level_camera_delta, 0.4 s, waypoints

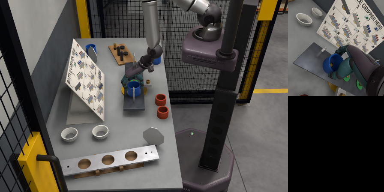R -56 928 1207, 0 100 0, -100 0 -7, 64, tips 15 3 124, 25 81 125, 6 82 125, -10 43 56, -22 42 51. Base. Camera 1033, 0 63 77, 100 0 0

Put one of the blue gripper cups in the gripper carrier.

R499500500500500500523t500487500i499517500m500516500r500498504l500498504
